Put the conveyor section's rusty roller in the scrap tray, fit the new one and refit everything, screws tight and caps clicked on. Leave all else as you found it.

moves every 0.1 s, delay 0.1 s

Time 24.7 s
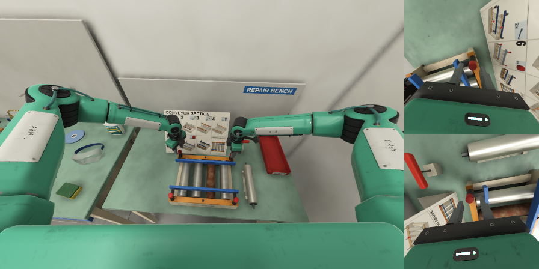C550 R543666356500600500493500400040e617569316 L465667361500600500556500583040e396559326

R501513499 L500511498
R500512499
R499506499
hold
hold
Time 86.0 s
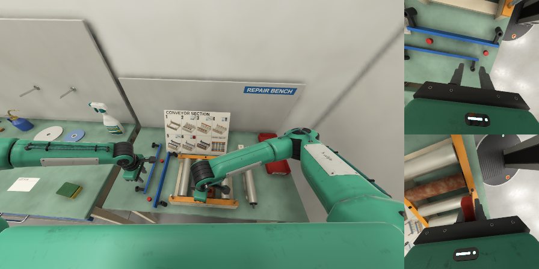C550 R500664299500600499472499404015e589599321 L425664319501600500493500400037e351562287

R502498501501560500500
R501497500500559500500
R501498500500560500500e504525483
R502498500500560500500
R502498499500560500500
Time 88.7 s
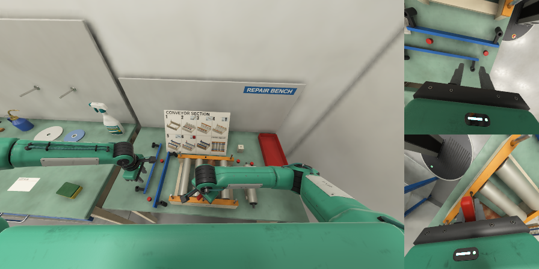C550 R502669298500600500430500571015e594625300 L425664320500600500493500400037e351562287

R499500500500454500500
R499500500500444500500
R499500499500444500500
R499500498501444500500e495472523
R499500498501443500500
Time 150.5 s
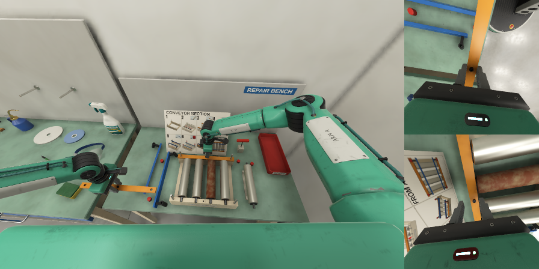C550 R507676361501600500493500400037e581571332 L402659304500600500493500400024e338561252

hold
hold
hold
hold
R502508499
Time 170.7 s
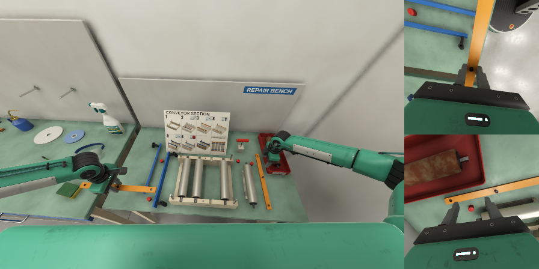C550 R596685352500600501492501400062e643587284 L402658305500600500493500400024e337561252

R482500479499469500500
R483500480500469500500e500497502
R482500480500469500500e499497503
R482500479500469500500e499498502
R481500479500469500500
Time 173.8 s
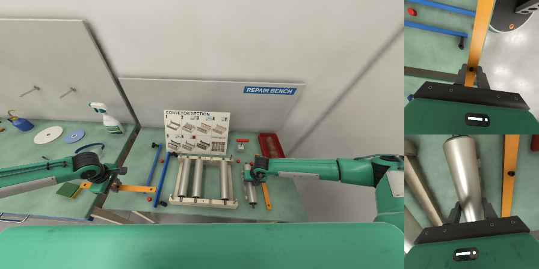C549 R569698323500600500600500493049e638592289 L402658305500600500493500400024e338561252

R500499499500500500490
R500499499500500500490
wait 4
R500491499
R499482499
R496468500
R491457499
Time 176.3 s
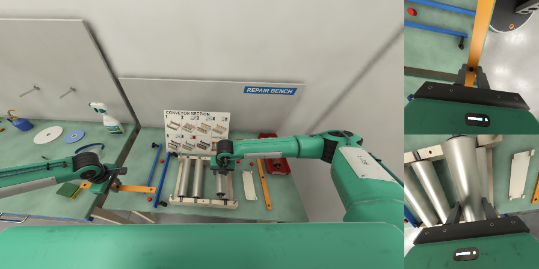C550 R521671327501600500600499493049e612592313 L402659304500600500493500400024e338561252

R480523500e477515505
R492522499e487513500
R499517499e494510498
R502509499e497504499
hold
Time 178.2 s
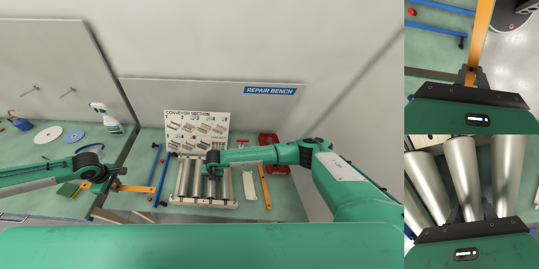C550 R513690328500600500600500493049e599603315 L402658304500600500493500400024e338561252

R501499499
hold
hold
R501501499500500500513
hold
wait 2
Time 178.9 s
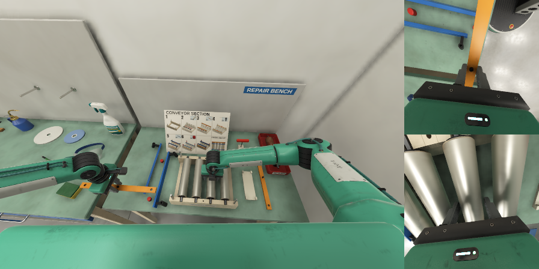C549 R513691328500600500600500493062e599604315 L402659305500600500493500400024e338561252

R501494499
R501486498
R502475499
R503466499
R508466499500500500497
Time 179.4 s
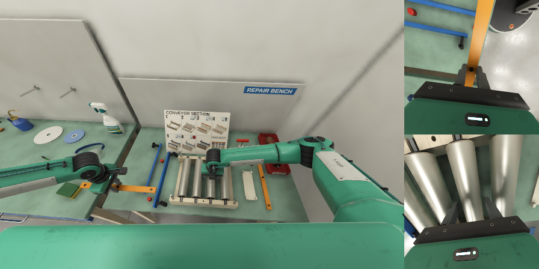C550 R513685328500600500600500493062e600601316 L402659304500600500493500400024e338561252

R516474500500500500497
R528487501
R541498502
R551505503500500500494
R556507504
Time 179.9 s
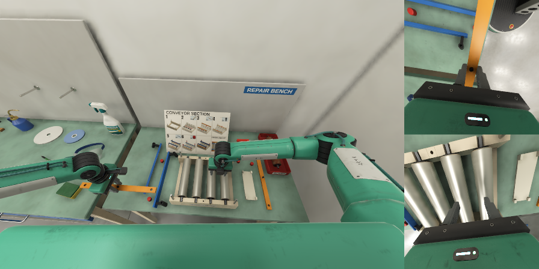C550 R524675328500600500600500493059e612594313 L402659304500600500493500400024e338561252

R550506503
R540505502
R528504501500501500497
R517503501
R516504501
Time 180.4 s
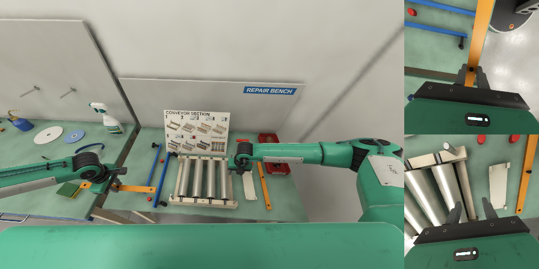C549 R547678330500600500600500492050e628589302 L402658305500600500493500400024e338561252

R524508501
R535512502500500500495
R546516502
R553518503500500500496
R555519504
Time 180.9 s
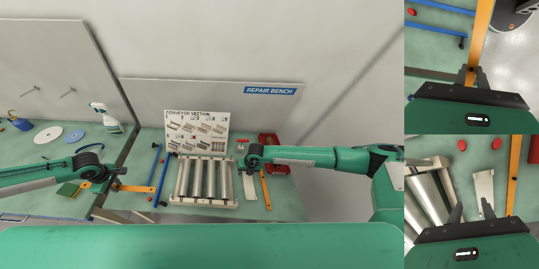C550 R562683332500600500600500492045e636587294 L402659305500600500493500400024e338561252

R553518504500500500497
R550517503e513493484
R543514503
R530510503
R518506501
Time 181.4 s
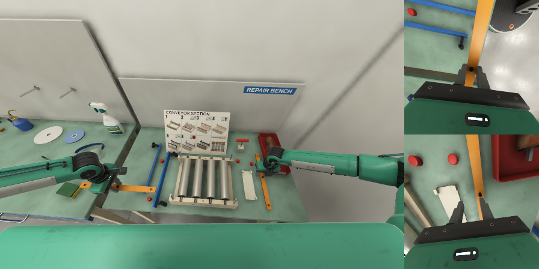C549 R588693334500600500600500492038e645583283 L402658305500600500493500400024e337561252

R507502500
hold
hold
hold
hold
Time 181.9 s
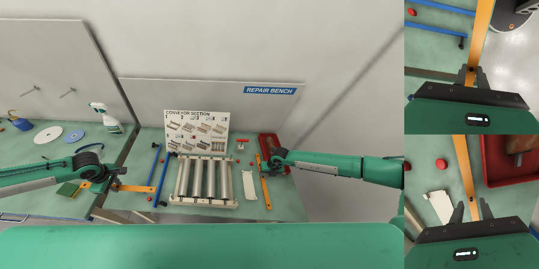C549 R593694334500600500600500492038e646583282 L402658305500600500493500400024e338561252

hold
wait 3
R499508499
R499517500
R500521499
R500519499
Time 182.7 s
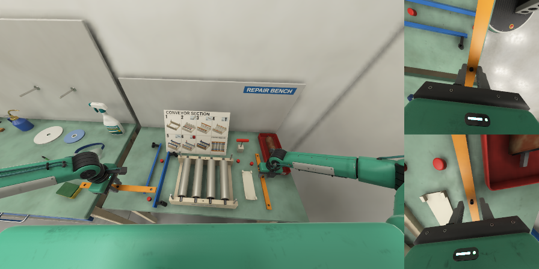C549 R593699334500600500600500492038e644585283 L402658305500600500493500400024e338561252

R501511499
hold
hold
R500499499500500500462
hold
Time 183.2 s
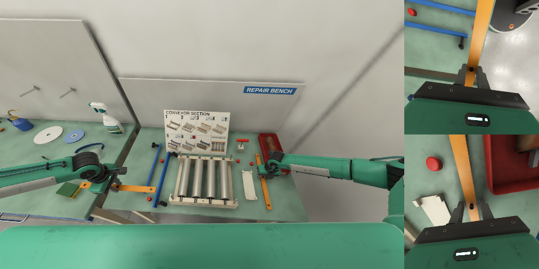C549 R593703334500600500600500492038e643588284 L402658305500600500493500400024e338561252

hold
hold
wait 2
R500492499
R499483499501501500500
R493473501501504500500
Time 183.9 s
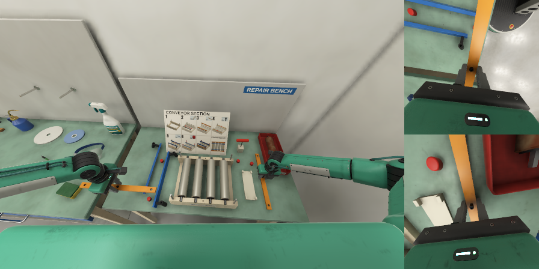C550 R593702334500600500600500492024e643588284 L402658305500600500493500400024e338561252

R485466503500508500500
R473465507500513500500
R464468509500518500500
R459470512500521500500e486499522
R458470512499521500500e483499525
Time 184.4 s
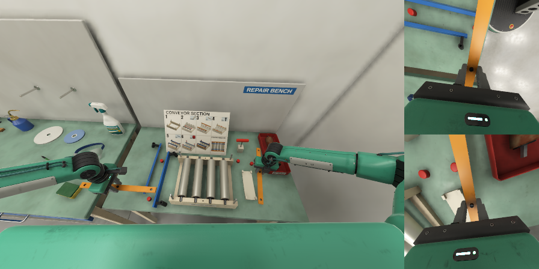C549 R582687337500600501596500473024e643584286 L402658305500600500493500400024e337561252

R457470512500521500500e481501525
R459473510500521501500e481503523
R467477508500517501500
R475483505500513500500
R483488504500509500500
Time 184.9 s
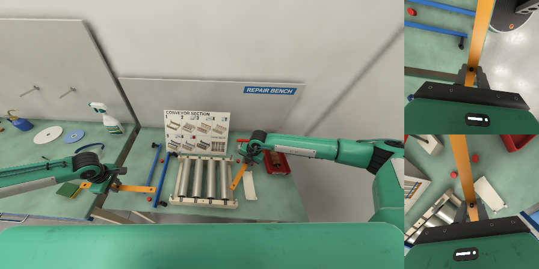C550 R561673344500600500579500439024e635584297 L402658304500600500493500400024e338561252

R489492503500506500500
R486492503500507500500
R478489505501511501500
R466487509501517500500
R458488512500522500500
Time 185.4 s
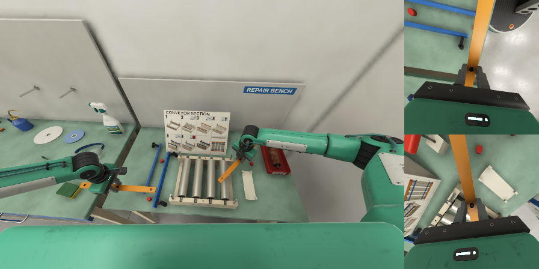C550 R551668346500600500568500427024e629585303 L402658304500600500493500400024e337561252

R451491513500524500500
R449495513500525501500
R450497513500526501500
R451498513500526500500
R452498513501524500500
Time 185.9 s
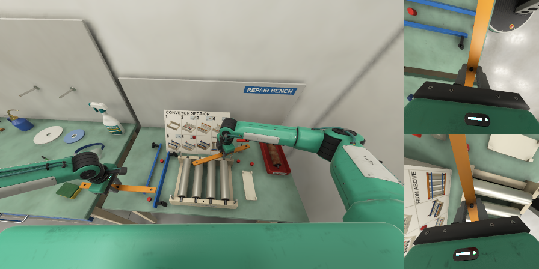C550 R527665354500600499529500404024e609591315 L402658304500600500493500400024e338561252

R458499511501521500500
R468500508501517501500
R480500505500511501500
R492499501500505501500
hold
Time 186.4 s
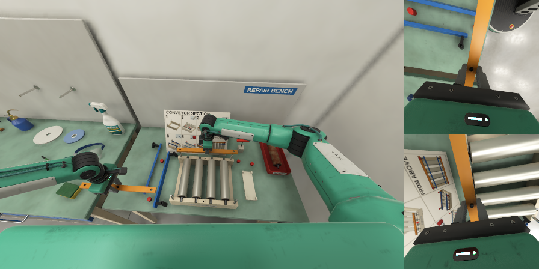C550 R507665360500600500494500400024e591596322 L402658304500600500493500400024e338561252

hold
R501499499
hold
hold
hold
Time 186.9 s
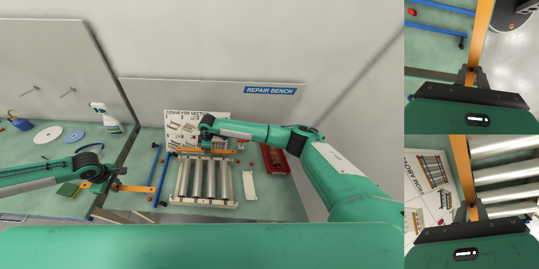C550 R506665360500600500493500400024e590596322 L402658304500600500493500400024e338561252

hold
R502498499
hold
hold
hold
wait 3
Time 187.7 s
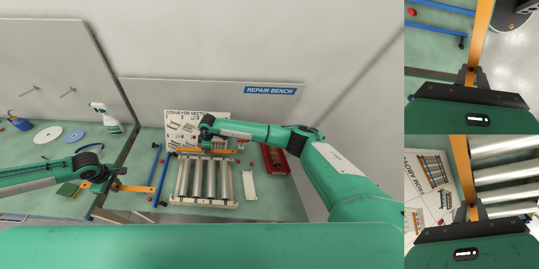C550 R506665360500600500493500400024e590596322 L402658304500600500493500400024e338561252

R502498499
hold
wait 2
R501504497
R500510497
R500512497
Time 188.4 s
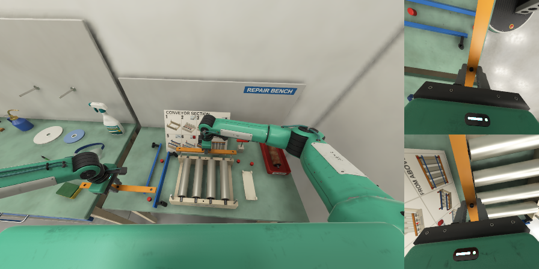C550 R506667360500600500493500400024e590596322 L402658304500600500493500400024e338561252

R501511498
R501516498
R501523499
R501527499500500499500
R501527499
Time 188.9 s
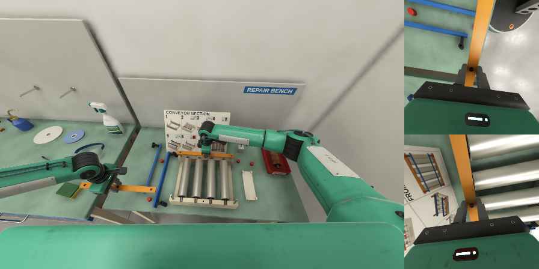C550 R506677360500600500493500400024e588600321 L402658304500600500493500400024e338561252

R501520498
R501512499
R501505499
hold
hold
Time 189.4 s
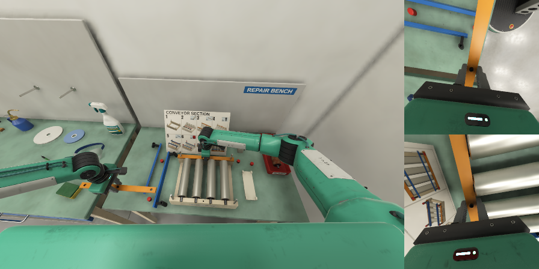C550 R506685360501600500493500400024e585605319 L402658304500600500493500400024e338561252

hold
R501499499500500501513 L509499498
L519499497
L532500497e509502535
R502498499 L543501497
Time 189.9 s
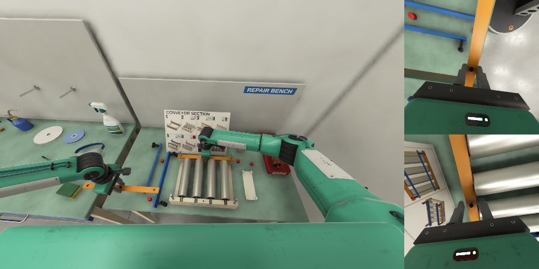C550 R506685360500600500493500400037e586605319 L407659304500600500493500400024e339561255

R502492499 L551501496
R502484499 L555502494
R505476501 L556502494
R510472502 L556502494500501499500e535515558
R521477507 L556501494e539514556
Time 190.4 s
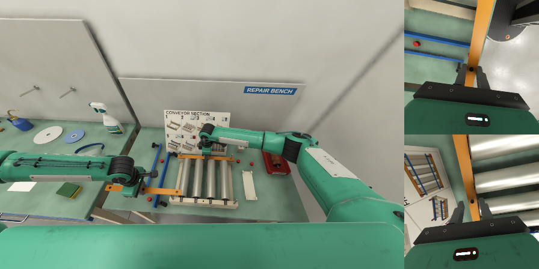C550 R507678360500600500493500400037e588602320 L434661302499600500493500400024e349567282

R531485511 L555501494
R541491515 L556502495
R547493518 L556502494
R550494520 L555502495
R550494519 L554502495e553518533
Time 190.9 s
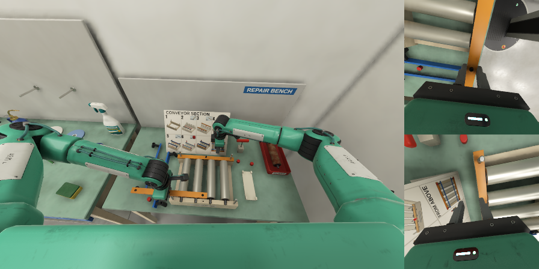C550 R526672368500600500493500400037e600596318 L462662299499600500492500400024e373577309

R549493519 L554502494499500499500e555516529
R546494518500500500497 L554502494e555516524
R539495515500499500497 L551502494e553515519
R530496512 L546502496
R519496507 L535502496
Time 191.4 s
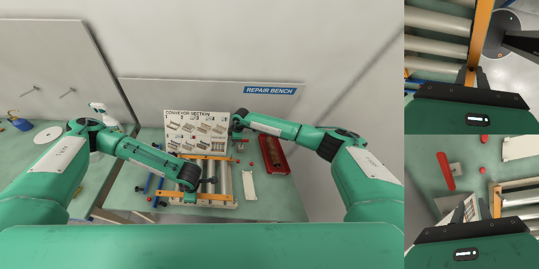C550 R549669377499600500494500400034e612591313 L490664297500600500492500400024e401587323

R511498504 L522502497
R512499504 L509500498
R516499506
R515498506
R512499504
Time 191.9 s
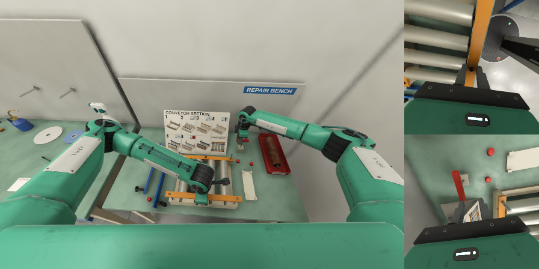C550 R558669381500600500494500400034e615590312 L498665297500600500492500400024e413590326

R513499504
R516499506
R517499507
R515499506
R509499503
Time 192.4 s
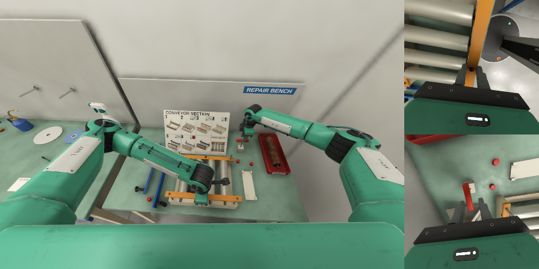C550 R566669384499600500494500400034e617589310 L498665297500600500492500400024e413590326

hold
R499499498
hold
hold
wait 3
R497498499 L498499499
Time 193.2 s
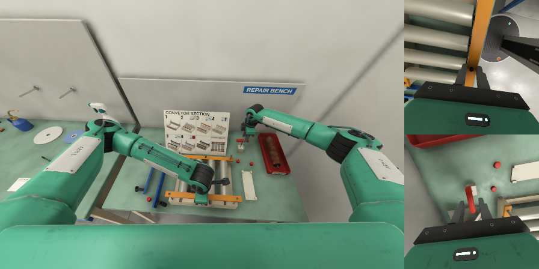C550 R568669385500600500494500400034e618589310 L498665297500600500492500400024e413590326

hold
L498499499
hold
hold
R498505500 L500504499
R497513501 L500509500
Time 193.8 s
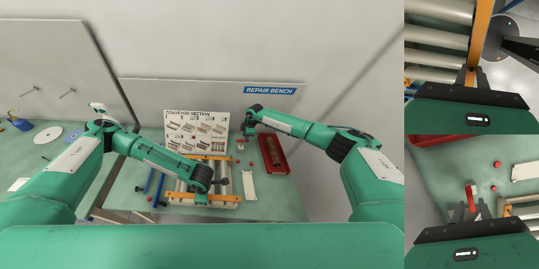C550 R567669385500600500494500400034e617589310 L498665297500600500492500400024e412590325

R497523501 L500511500
R499529500 L499511499
R499532499 L499517499
R499531499 L499523499501500500500
R499525499 L499527499
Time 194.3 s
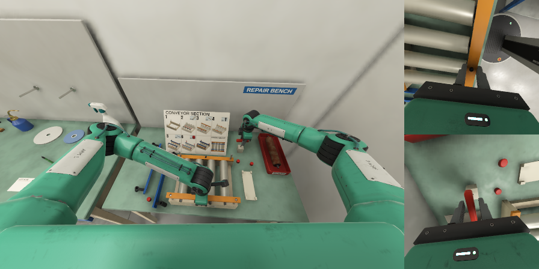C550 R567682386500600499494499400034e613595311 L498672297500600500492500400024e413594324

R499517498 L499527499
R500507499 L499520499
R499502499 L499512499e502503499
L500505499
hold
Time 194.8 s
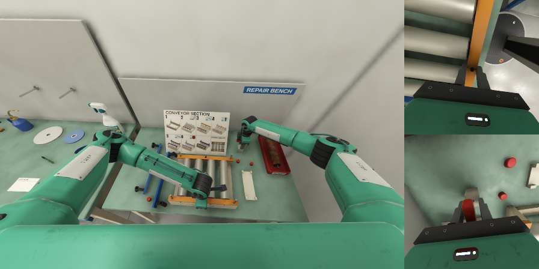C550 R567690386500600500494500400034e609599311 L498685297500600500492500400024e414600321

R500499498501500499466
hold
R499498499500500500500
hold
hold
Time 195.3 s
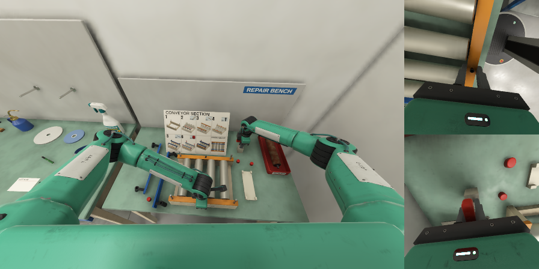C550 R567690386500600500494500400015e610599311 L498685297500600500492500400024e414600322

hold
R499490499 L499500499500500500513
R499481499
R500470499
R500462499 L499498498
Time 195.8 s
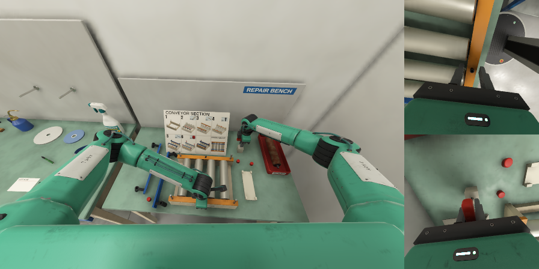C550 R566685386500600500494500400015e611597311 L498685297500600500492500400037e414600322

R499457499 L499491498
R497457497500498500500 L499483499
R493462490500492500500 L496474501500498500500
R487468482500484500500 L491470504500495500500
R479474471500474500500 L480475509500489500500
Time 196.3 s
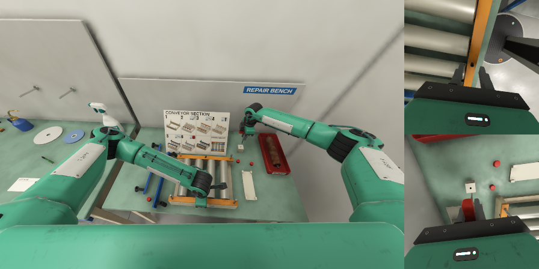C550 R565665383500600501502501400015e618588310 L497677298500600500494500400037e413597323

R473478463500467499500e507488499 L470484514500482500497
R469480459499463499500e505488500 L460491520500476500500
R469481459499462500500 L453493524500472500500
R472485463499466500500 L450494525500471500500e448487478
R477489468500472500500 L450494526500470500497e451485476
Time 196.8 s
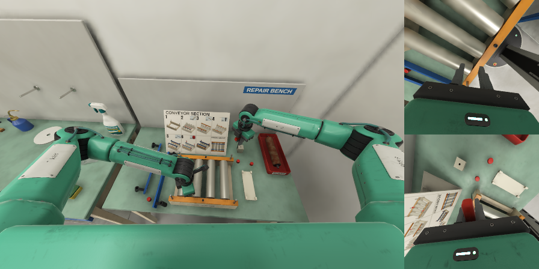C550 R551655364500600501560500420015e623582309 L479670308500600500534500406034e393591318

R484494478499481500500 L452494526500470500500
R491498486499488500500 L452494526500470500500
R491500487500488500500 L451494526500470500500
R487500482500484500500 L451494525500471500496
R480501472500475500500 L452494524500471500500e472485475
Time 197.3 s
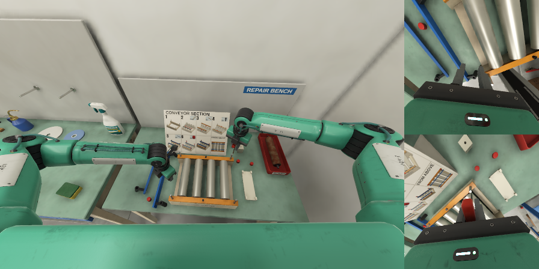C550 R543653354500600500582500443015e623581309 L453667322500600500578500438027e368584303

R474503463500467500500 L451494525500470500500
R470505459500462500500 L454494524500472500500
R468505457500460500500 L458495522500475501500
R468505456500460500500 L469496516500481501500
R469505455499459500500 L479497511500487500497
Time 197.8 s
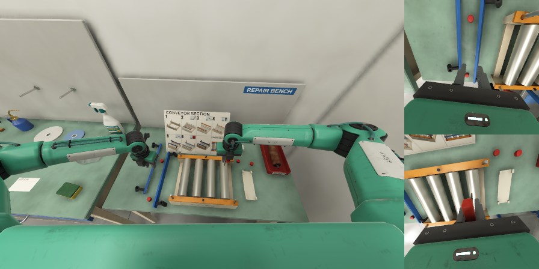C550 R528655335500600501600500505015e618583313 L429665335500600500599500484027e356578290

R470505456499460500500 L490498505500493500497
R469506455500459500500
R469506456500459500500
R468505456500459500500
R470504458500462500500
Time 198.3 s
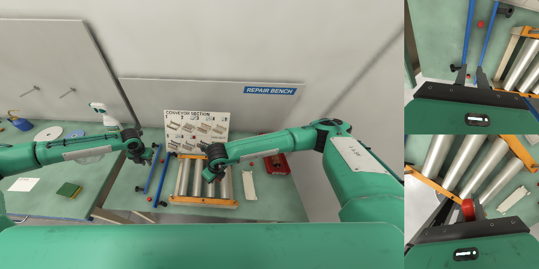C550 R511658312500600500568500573015e603586321 L425664337500600500600500493024e354577287

R473504461500466500500
R480503470500474500500
R488502480500482500500
R495501490500491501500
hold
